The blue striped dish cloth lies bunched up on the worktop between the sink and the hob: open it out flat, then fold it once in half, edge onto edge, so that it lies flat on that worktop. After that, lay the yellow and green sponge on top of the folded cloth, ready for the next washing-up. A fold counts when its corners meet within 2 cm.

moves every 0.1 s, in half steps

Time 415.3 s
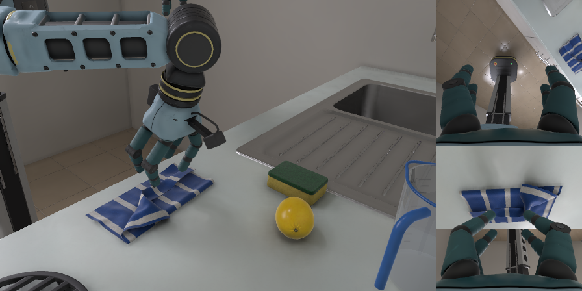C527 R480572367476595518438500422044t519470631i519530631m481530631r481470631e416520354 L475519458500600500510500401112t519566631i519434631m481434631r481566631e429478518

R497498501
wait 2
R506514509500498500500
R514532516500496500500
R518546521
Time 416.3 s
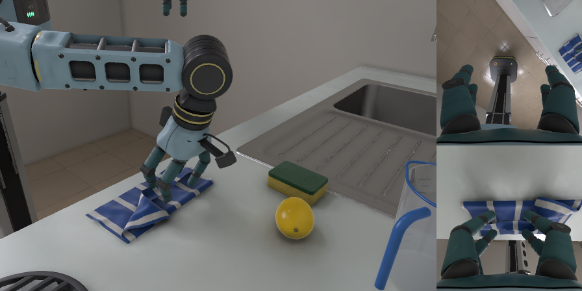C527 R484582370476595518441500420044t519470631i519530631m481530631r481470631e421524358 L475519458500600500510500401112t519566631i519434631m481434631r481566631e429478518

R498526503
R498516503
R495508504
R481506514500502500500t500499500
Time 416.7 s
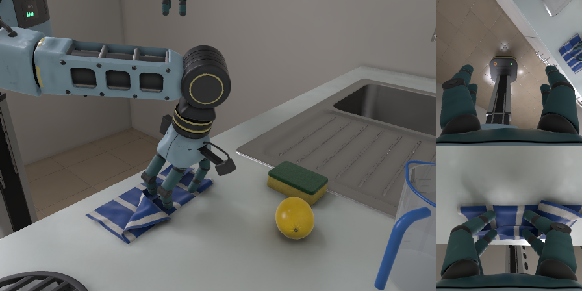C527 R484585371477596517441500419044t519471631i519531631m481530631r481470631e421525358 L475519458500600500510500401112t519566631i519434631m481434631r481566631e429478518

R467506526i500499501
R451506540501504503500
R441506548501506503500
R436504552t500499501
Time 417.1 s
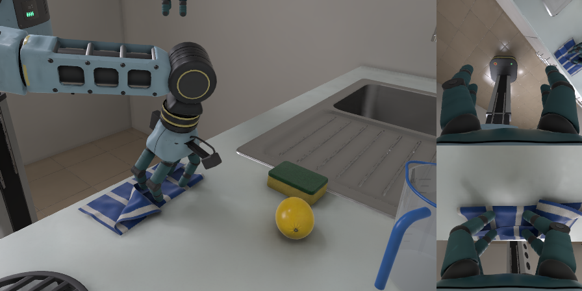C527 R478585376478596517439500421043t519470631i519529631m481530631r481470631e415524354 L475519458500600500510500401112t519566631i519434631m481434631r481566631e429478518

R433506552501506503500
R436506552i500501501
R438506548
R444506543502502504500i500501501
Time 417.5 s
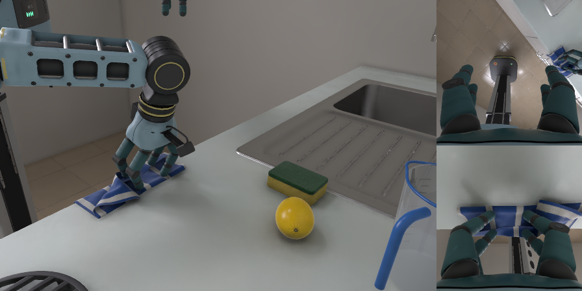C527 R468585384478596517437500422043t519470631i519529631m481530631r481470631e409522350 L475519458500600500510500401112t519566631i519434631m481434631r481566631e429478518

R453506536
R467506526i500502501
Rt499499500
hold
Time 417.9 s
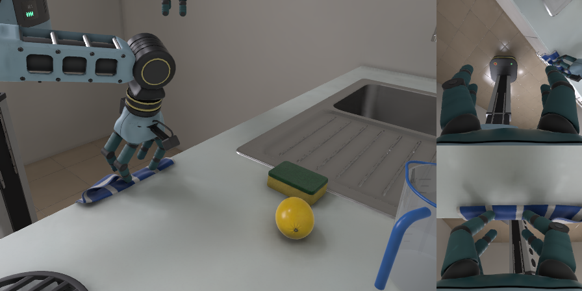C527 R463585389478596518437500423044t519470631i519529631m481530631r481470631e406520348 L475519458500600500510500401112t519566631i519434631m481434631r481566631e429478518

hold
hold
hold
Rt501500500
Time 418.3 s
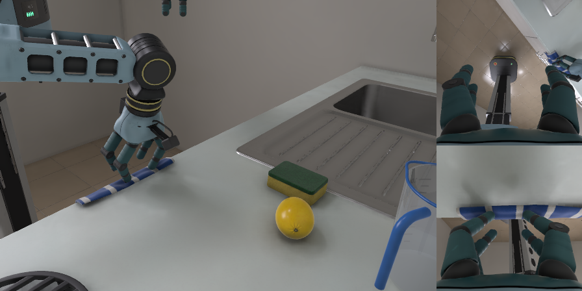C527 R463585389477596518437500423044t518469631i519529631m481530631r481470631e406520348 L475519458500600500510500401112t519566631i519434631m481434631r481566631e429478518

Ri500502500
Ri500503500
hold
Rt500500501
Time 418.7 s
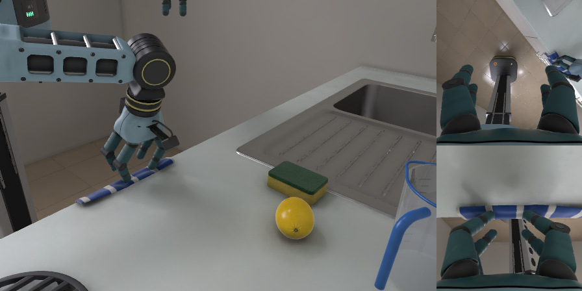C527 R463585389477596518437500423044t519470631i519530631m481530631r481470631e406520348 L475519458500600500510500401112t519566631i519434631m481434631r481566631e429478518

hold
Ri500502501
hold
hold
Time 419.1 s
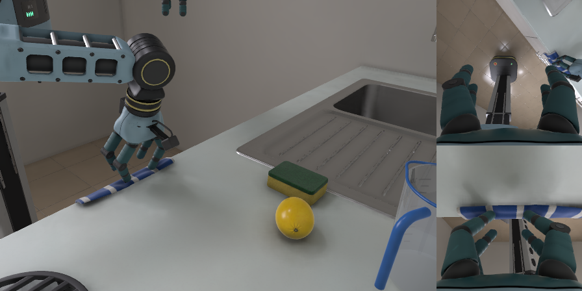C527 R463585389478596519437500423044t518470631i519530631m481530631r481470631e406520348 L475519458500600500510500401112t519566631i519434631m481434631r481566631e429478518

hold
hold
hold
hold
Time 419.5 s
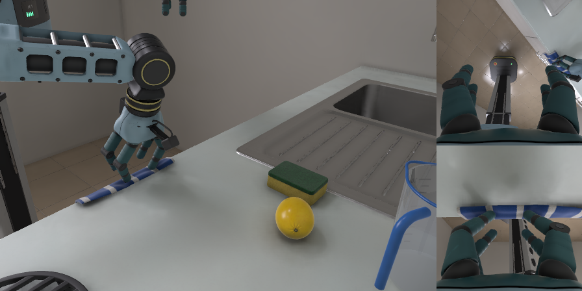C527 R463585389478596518437500423044t518470631i519530631m481530631r481470631e406520348 L475519458500600500510500401112t519566631i519434631m481434631r481566631e429478518

hold
Rt501500500
hold
R504506493i500501501
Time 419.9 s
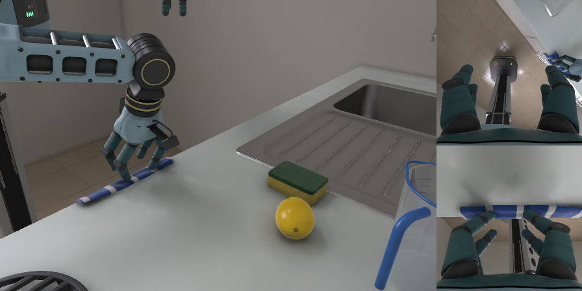C527 R463585389478596518437500423044t519470631i519530631m481530631r481470631e406520348 L475519458500600500510500401112t519566631i519434631m481434631r481566631e429478518

R519506481
R539506466t500499500
R554506454
R565506444
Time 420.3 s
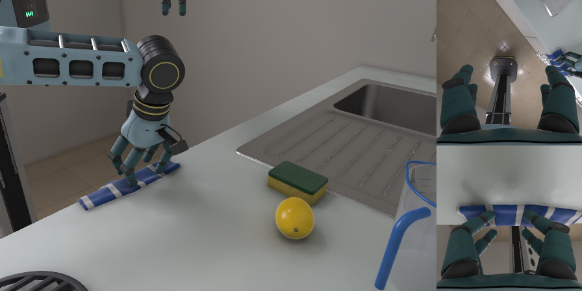C527 R468585385477596519437500423044t519470631i519530631m481530631r481470631e409522350 L475519458500600500510500401112t519566631i519434631m481434631r481566631e429478518

R568506442i500501500
R571506441
R570506443
R560506451
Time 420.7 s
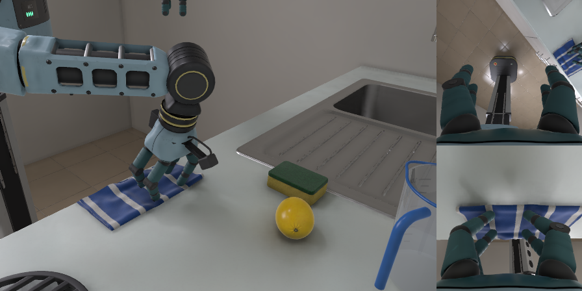C527 R480585375477595519437500423045t519470631i519530631m481530631r481470631e417525355 L475519458500600500510500401112t519566631i519434631m481434631r481566631e429478518

R547506461
R529502473
R514496485
R504476493
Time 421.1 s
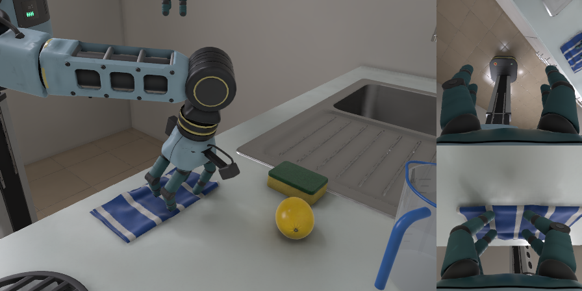C527 R487585369477595519437500423045t519470631i519530631m481530631r481470631e423526360 L475519458500600500510500401112t519566631i519434631m481434631r481566631e429478518

R498448499
R497424501i500499500
R495414504t500501500i500499500
R498414503
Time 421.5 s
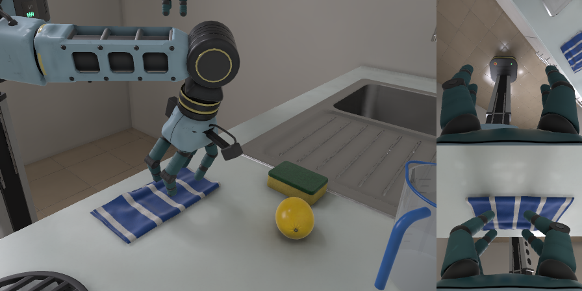C527 R487575369477596518437500423045t519469631i519531631m481530631r481470631e422522358 L475519458500600500510500401112t519566631i519434631m481434631r481566631e429478518

R498416503
R499426502
R497442501
R496462502
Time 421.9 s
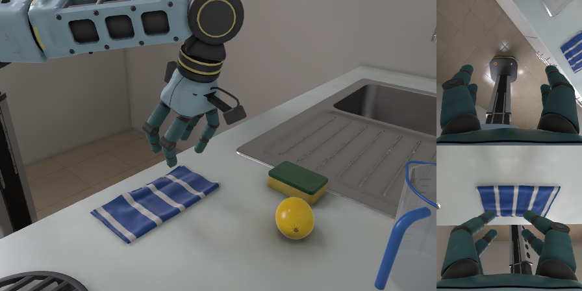C527 R487563369477596518437500423044t519470631i519530631m481530631r481470631e423518358 L475519458500600500510500401112t519566631i519434631m481434631r481566631e429478518

R496480502
hold
hold
hold
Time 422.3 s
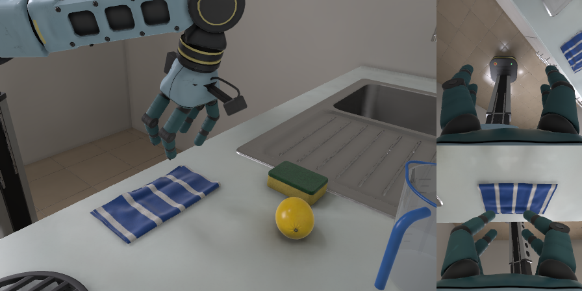C527 R487560369477596519437500423044t519470631i519530631m481530631r481470631e423518358 L475519458500600500510500401112t519566631i519434631m481434631r481566631e429478518

hold
R496498502
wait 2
R520498510494500491500t500493500i500507500m500507500r500493500
R546500518488498482500t500482500i500518500m500518500r500482500
R577502528480498475500
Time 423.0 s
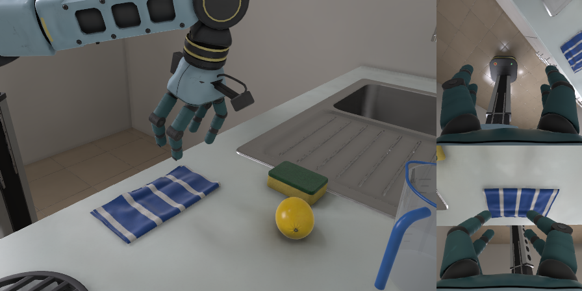C527 R490560370481597516437500423056t519464631i519536632m481536631r481464631e425518359 L475519458500600500510500401112t519566631i519434631m481434631r481566631e429478518

R599506535474498467500
R611512538472498463500
R615520539468498461500
R615528539468498461500
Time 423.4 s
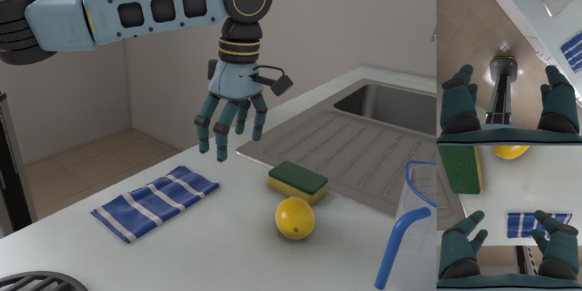C527 R511563376501600499438500422080t519452631i519548631m481548631r481452631e433517368 L475519458500600500510500401112t519566631i519434631m481434631r481566631e429478518

R615532539468498458500
R615534539468498458500
R610532535469498459500
R592526531475498465500
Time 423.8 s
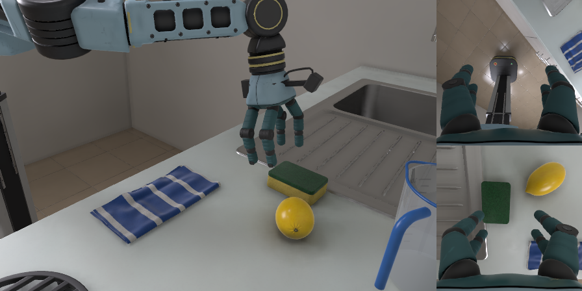C527 R531569381523596482438499421080t519452631i519548631m481548631r481452631e441518381 L475519458500600500510500401112t519566631i519434631m481434631r481566631e429478518

R569518526480498473500
R540510516
R518502509493500488500
hold
